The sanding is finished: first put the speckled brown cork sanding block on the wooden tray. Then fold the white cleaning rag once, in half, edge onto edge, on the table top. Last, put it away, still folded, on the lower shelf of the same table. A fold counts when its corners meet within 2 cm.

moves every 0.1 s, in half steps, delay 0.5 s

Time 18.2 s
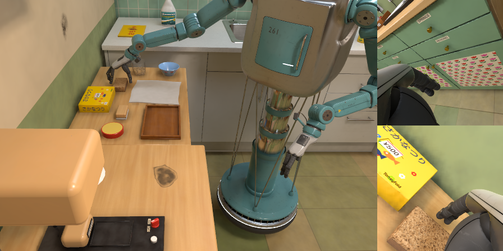C535 R421672585500600500400500497086t515496624i524596627m506597625e514601598 L607687449500600500568500573096t515512623i521394624m504394625e691618487

Rt500508500i500501498m500493500
Rt500513500i500496498m500488500
Rt500512500m500488500
Rt500512500i500492499m500488500
Rt500509500i500488500m500495500
Rt500498500i500487500m500501500
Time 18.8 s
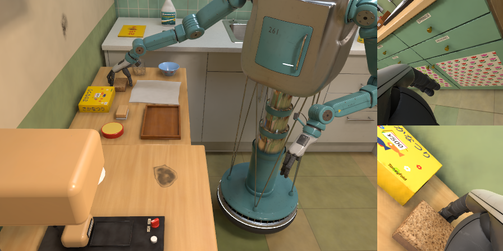C535 R421675585499600500400499497084t515497624i523597627m506596625e513602595 L607687449500600500569500573096t515512623i521394624m504394625e691618487

Rt500502500i501500500m500497499
Rt501518498i500497500m500490498
Rt502534494i499490500m500485497
Rt502537491i498485499m500482496
Ri499484498m500481495
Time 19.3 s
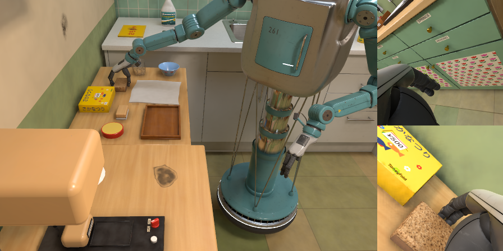C535 R421675585499600500400499497059t516510624i523586625m506584626e513602595 L607687449500600500569500573096t515512623i521394624m504394625e691618487

Rt502537491i499482498m500478495
hold
Rt502537490
hold
R500494500
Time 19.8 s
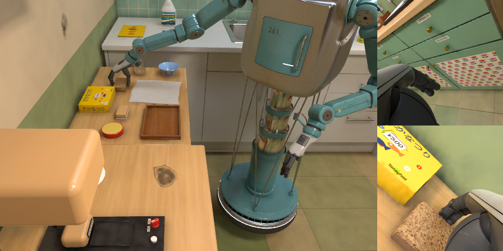C535 R421675585499600500400499498056t516513624i523584626m506584625e513602595 L607687449500600500569500573096t515512623i521394624m504394625e691618487

R500480500
R500460500
R501436498
R505424491
R520426473
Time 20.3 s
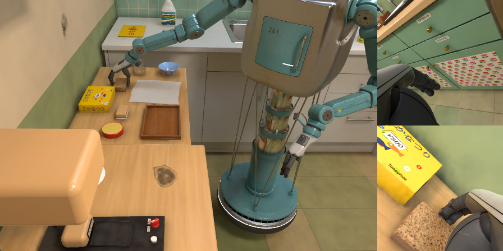C535 R421675585500600500400500498055t516513625i524584626m507583625e513602595 L607687449500600500569500573096t515512623i521394624m504394625e691618487

R536444453
R553470434
R563492420
R565502415
R565502413
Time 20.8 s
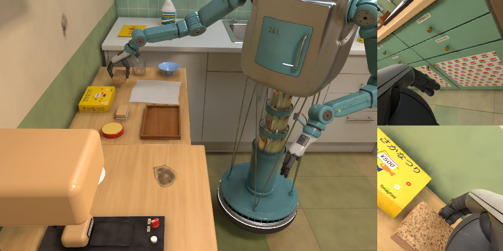C535 R422661584499600500400499498055t516513625i524584626m507583625e515600602 L607687449500600500568500573096t515512623i521394624m504394625e691618487

R566502416
R566502416
R566504416
R565502415e516524467
R565502415
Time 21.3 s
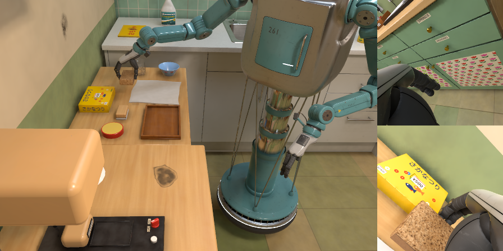C535 R438656562499600500400499498055t516513625i524584626m507583625e524607604 L607687449500600500569500573096t515512623i521394624m504394625e691618487

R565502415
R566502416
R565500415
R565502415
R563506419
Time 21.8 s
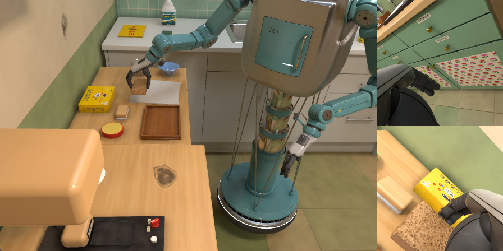C535 R456656540499600500400499498055t516513625i524584626m507583625e529615596 L607687449500600500568500573096t515512623i521394624m504394625e691618487

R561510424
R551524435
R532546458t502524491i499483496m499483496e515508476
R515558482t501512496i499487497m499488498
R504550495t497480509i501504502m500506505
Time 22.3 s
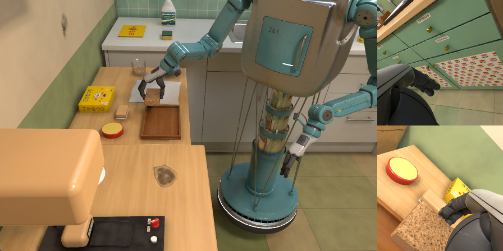C535 R473657518499600500400499498055t516513625i524584626m507583625e535621581 L607687449500600500568500573096t515512623i521394624m504394625e691618487

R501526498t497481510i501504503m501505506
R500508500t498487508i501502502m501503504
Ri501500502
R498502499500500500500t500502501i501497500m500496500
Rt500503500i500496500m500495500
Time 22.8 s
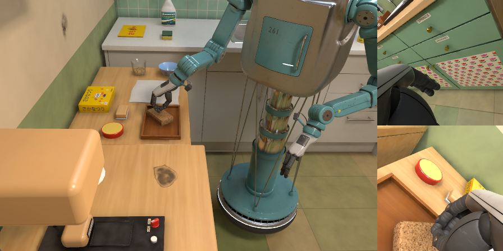C535 R480667508500600500400500498000t518550617i522561623m506556621e539623575 L607687449500600500568500573096t515512623i521394624m504394625e691618487

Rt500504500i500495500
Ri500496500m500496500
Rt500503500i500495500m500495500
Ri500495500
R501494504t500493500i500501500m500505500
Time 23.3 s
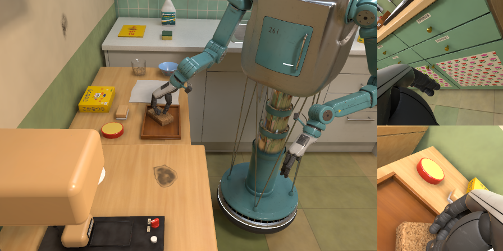C535 R480667508499600499400499498006t515538624i524561625m506558625e539623574 L607687449500600500569500573096t515512623i521394624m504394625e691618487

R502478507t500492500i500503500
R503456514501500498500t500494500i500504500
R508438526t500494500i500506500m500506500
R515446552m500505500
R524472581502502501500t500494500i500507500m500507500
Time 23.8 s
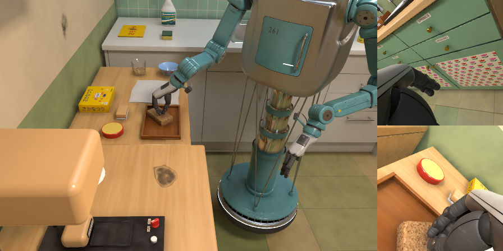C535 R480667508499600500400499498000t515541624i524554625m507553625e539623575 L607687449500600500569500573096t515512623i521394624m504394625e691618487

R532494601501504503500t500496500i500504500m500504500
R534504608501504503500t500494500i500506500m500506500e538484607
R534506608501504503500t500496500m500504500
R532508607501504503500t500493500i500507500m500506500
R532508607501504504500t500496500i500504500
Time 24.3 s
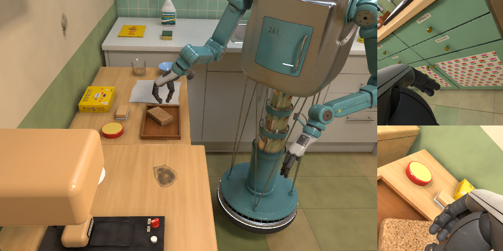C535 R483655516499600500400499498015t515532624i524562625m507562625e539623580 L607687449500600500569500573096t515512623i521394624m504394625e691618487

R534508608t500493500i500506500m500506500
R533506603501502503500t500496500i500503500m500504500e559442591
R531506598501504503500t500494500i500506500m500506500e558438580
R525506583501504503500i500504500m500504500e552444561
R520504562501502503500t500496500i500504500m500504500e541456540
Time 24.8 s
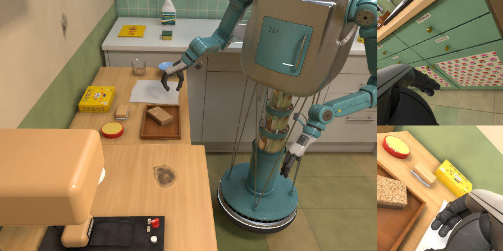C535 R492657547496600500400496502033t515523624i524571625m507571625e553616612 L607687449500600500569500573096t515512623i521394624m504394625e691618487

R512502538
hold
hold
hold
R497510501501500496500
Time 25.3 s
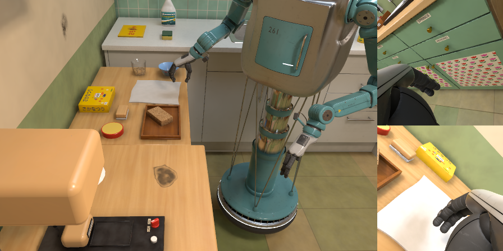C535 R499658570494600500400494504047t515516624i524578625m507578625e567602630 L607687449500600500569500573096t515512623i521394624m504394625e691618487

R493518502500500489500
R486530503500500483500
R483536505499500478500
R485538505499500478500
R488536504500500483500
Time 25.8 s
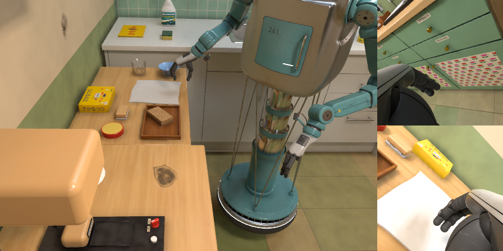C535 R500659572494600501400494504049t515515624i524579625m507579625e568600632 L607687449500600500569500573096t515512623i521394624m504394625e691618487

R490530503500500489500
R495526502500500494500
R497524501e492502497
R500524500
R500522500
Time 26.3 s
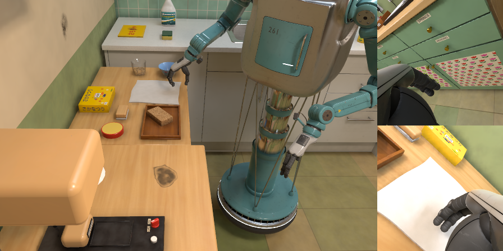C535 R497667573510600500401510504049t515515624i524579625m507579625e561601631 L607687449500600500569500573096t515512623i521394624m504394625e691618487

R501520498
R501512498498498499500
R502508501
Ri501502500
hold
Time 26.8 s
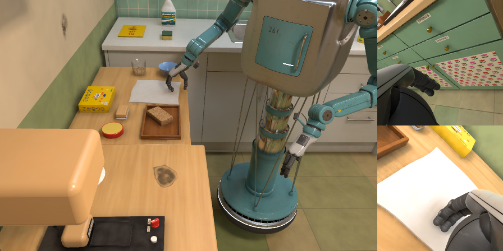C535 R497674574514599500401514504049t515515624i524579625m507579625e558603629 L607687449500600500569500573096t515512623i521394624m504394625e691618487

Rm500502501
R508508501
R522512499i501503501
R532514499m500502501
R539514499
R540518502501502503500
R537522503502502518500i500497500m499499501
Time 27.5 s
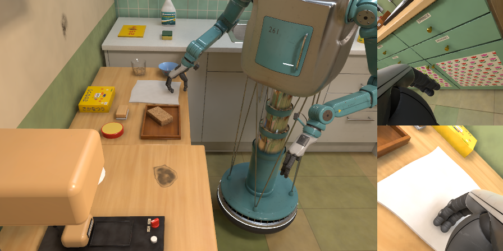C535 R496675574513599500401513503048t515515624i524578625m507578625e558603629 L607687449500600500568500573096t515512623i521394624m504394625e691618487

R539524503503500529500m499498501
R537524503501500532500i500496500m499497501
R533524501501502532500i500496500m499495500
R531526503501502532500i500496500e584510462
R531526503500500534500i500496500m499493500e565506466
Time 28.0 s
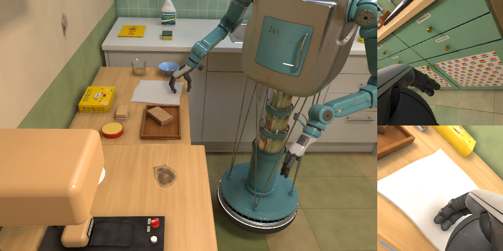C535 R502675573507600500400507503053t515515624i524583626m507582625e568604628 L607687449500600500569500573096t515512623i521394624m504394625e691618487

R528524504502500535500i500495500e549504469
R525524502501500532500m500492500e532506471
R521526501501500532500m500491499e509510482
R517526500500500534500i500494499e484516490
R515524499500500534500i500493499m499490498e469520493
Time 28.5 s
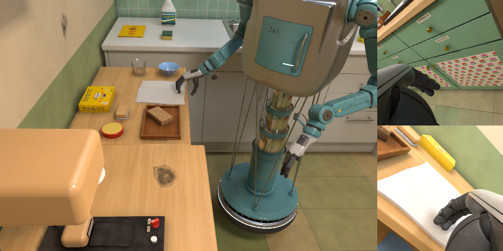C535 R507678573477597501403477504053t515515624i524581626m506583626e587607621 L607687449500600500568500573096t515512623i521394624m504394625e691618487

R511524500500500534500e460526488
R506524500500500534500i500493499m499490498e456530480
R504518499501498526500t501501500i500498500m500497499e462526482
R502510501500498511500t501505500i500496500m500496499e474512495
R500504500i500499500m500499500e486502503
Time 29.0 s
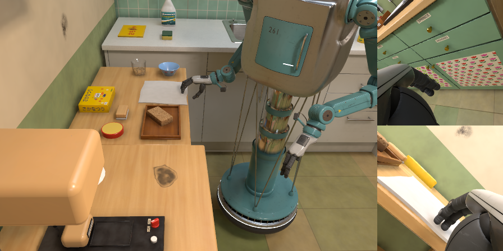C535 R510681573443582503418443503052t515515624i524582625m507583626e591610615 L607687449500600500568500573096t515512623i521394624m504394625e691618487

R497502501t500502500i500498500m500497500
R496500501i500498500m500498500
R496498501t500503500i500492500m500495500
R496498501i500488500m500490500
R496498501t500503500m500489500
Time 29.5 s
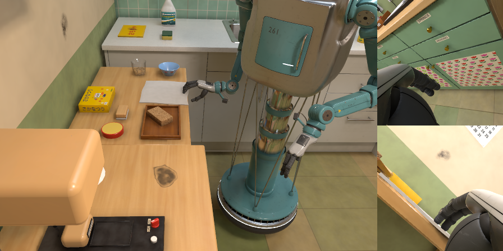C535 R510683573425566503434425502050t515517624i524582625m506582625e583614613 L607687449500600500568500573096t515512623i521394624m504394625e691618487

R497500501t500503500i500501500m500489500
R497500501m500500499
R497500501t499503500m500501499
R497498501t499503500
R500494500t500508500
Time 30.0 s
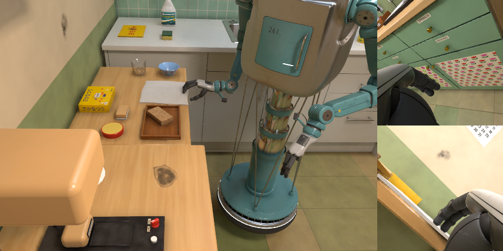C535 R509682573425567503433425502041t516521624i524576626m506577626e583614614 L607687449500600500569500573096t515512623i521394624m504394625e691618487

R500492500t500501500i500497500m500498500
R500492500t501504498i500495499m500495499
R500494500t500502500i500495500m500495500
R500494500t500508500i500492500m500492500
R500494500i500489500m500489500
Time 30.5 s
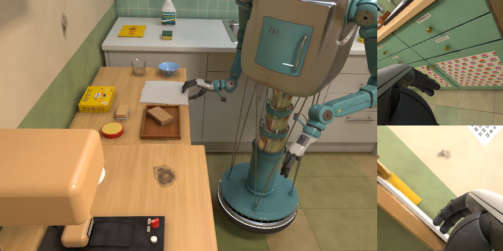C535 R509681573426567503433426502037t515525624i524579626m507576625e583613614 L607687449500600500568500573096t515512623i521394624m504394625e691618487

R500492500t500502500i500495500m500495500
R500492500t500502500i500495500m500495500
Ri500495500m500495500
R500498500t500502500
R497496501501502498500t500503500i500495500m500495500
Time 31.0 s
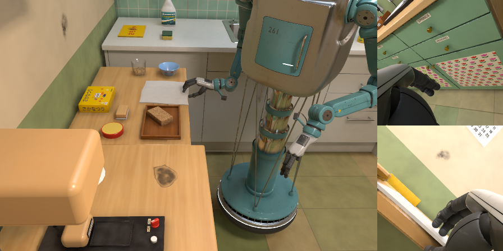C535 R509679573426567503433426502022t515532624i524570625m507568625e583613615 L607687449500600500569500573096t515512623i521394624m504394625e691618487

R495492502500502494500i500495500m500495500
R489486502499500485500t500499500i500495500m500494500
R482478502498500476500i500495500m500494499
R476472502499500472500i500495500m500493499
R472468501499500468500i500494500m500494500
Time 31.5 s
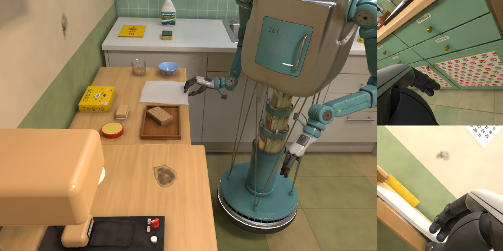C535 R509678573426567503433426502010t515535624i524561625m507560625e584612616 L607687449500600500568500573096t515512623i521394624m504394625e691618487

R468470499500500466500i500494500m500495500
R468476499498500465500i499494499m500496500
R470480500498500465500t500506499i499497499m499498499
R470482500498500465500t500510498i499497499m499496498
R470484500500498466500t501514496i499496498m499494496
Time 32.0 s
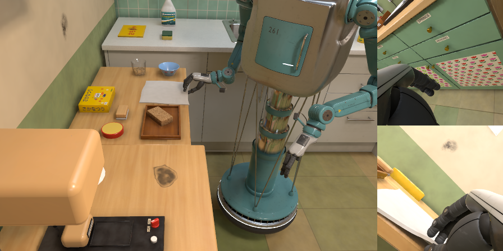C535 R506674574440580503420440503008t515529625i524554626m507551625e585606623 L607687449500600500569500573096t515512623i521394624m504394625e691618487

R472486501499498468500t501514496
R478490501499500472500
R485492499499502480500m499493497
R490496499500500489500i498496499
R496498501500500494500
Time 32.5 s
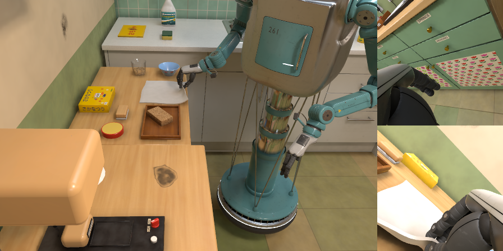C535 R499669574465594502406465504001t515533625i524549625m506549626e577603628 L607687449500600500569500573096t515512623i521394624m504394625e691618487

R499500502
hold
hold
hold
R483500500499500496500
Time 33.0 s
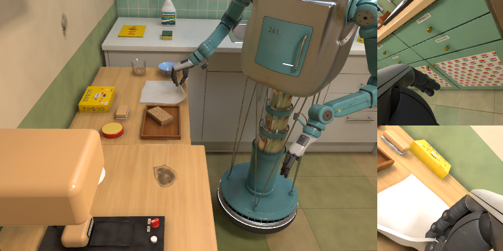C535 R495666574485599501401485503000t515534625i524548625m507549626e563599632 L607687449500600500569500573096t515512623i521394624m504394625e691618487

R465500502500500489500e448490503
R448498503500500483500
R439498504499500480500
R435496504499500480500
R437498503500500483500t501515496
R438498501500500487500
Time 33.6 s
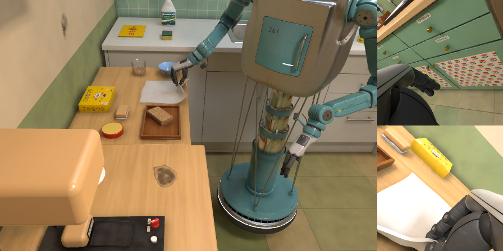C535 R493666574489599501401489503000t515533625i523547625m507548626e558598633 L607687449500600500568500573096t515512623i521394624m504394625e691618487

R438500501500500489500i499496499
R440502502500500489500
R442504502500500489500
R448506503500500487500
R454508503499500485500
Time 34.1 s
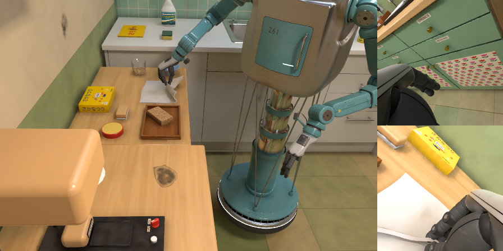C535 R478666575505600500400505503000t515533625i523547625m507548626e539594631 L607687449500600500569500573096t515512623i521394624m504394625e691618487

R463510502500500483500
R470508500499500485500e466492477
R483502500
hold
hold
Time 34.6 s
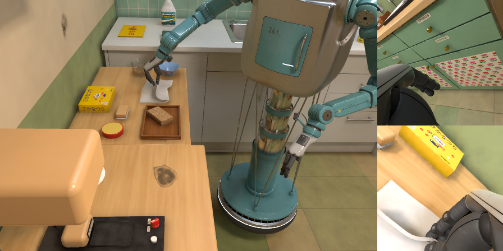C535 R463667575516599500401516503000t515533625i524547625m507548626e526591625 L607687449500600500569500573096t515512623i521394624m504394625e691618487

hold
R498504499500496500500
R494506500500492500500
R494506500500492500500
R494504500500492500500
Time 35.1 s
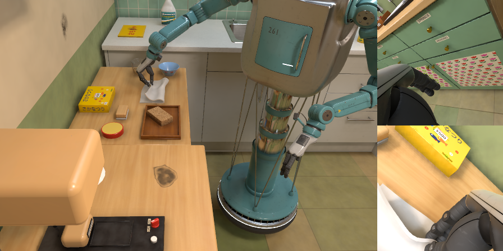C535 R459668576525597499403525503000t515533625i523547625m507548626e522590621 L607687449500600500569500573096t515512623i521394624m504394625e691618487

R496504501500494500500t501509497i500502500m499500498
Rt500499499i501513502m500512500
R500500500t500492499i501518501m500519500
Rt500489500i501518500m500519500
Ri499511499m499511500
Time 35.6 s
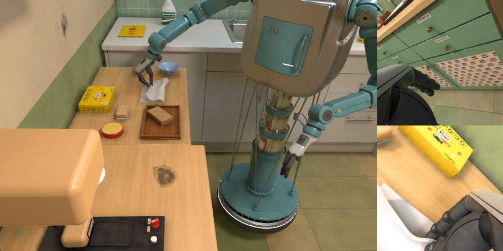C535 R458669575525597501403525499000t515533625i523547625m507548626e521591621 L607687449500600500569500573096t515512623i521394624m504394625e691618487

hold
Rt500499500
R500498500t500499500i500501500m500501500
R496486501
R491472501t500498500i500503500m500502500
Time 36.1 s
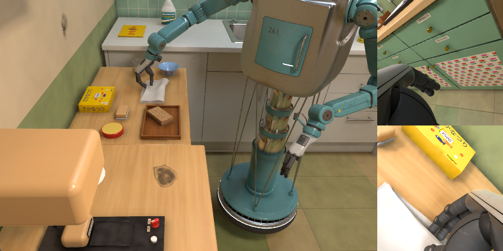C535 R457670576524597501403524497026t515526624i525566626m507568625e521591621 L607687449500600500569500573096t515512623i521394624m504394625e691618487

R490462505500496500500
R493460508500492500500t500498500m500502500
R501468515500482500500t500498500
R513480522499472502500t500498500i500501500m500501500
R520490526497468501500m500501500
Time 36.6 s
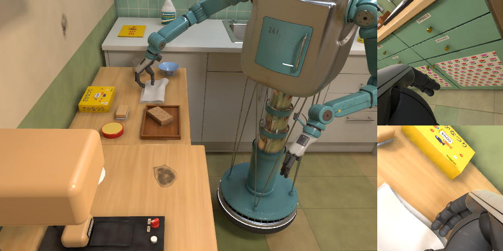C535 R457668576524597501403524497031t515524624i524569625m506570625e521590621 L607687449500600500569500573096t515512623i521394624m504394625e691618487

R522494527497466501500t500498500i500502500m500501500
R522494527499464502500t500499500m500501500
R524494528499464502500t500499500m500501500
R523494530497464501500t500499500m500501500
R523496530497464501500i500501500m500501500
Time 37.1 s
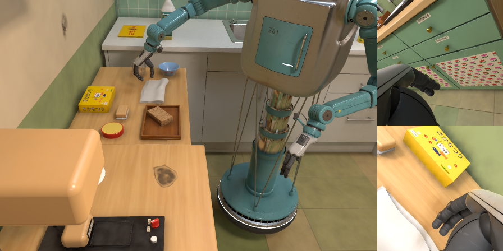C535 R457660580523597505405523481036t515521624i523573625m506573625e521580628 L607687449500600500569500573096t515512623i521394624m504394625e691618487

R521496529499464502500t500499500m500501500
R521494529499464502500t500498500i500501500m500502500e531506515
R521494529499464502500m500501500e538522512
R523496530499464502500i500501500m500501500e539526510
R523496530499464502500e536526507
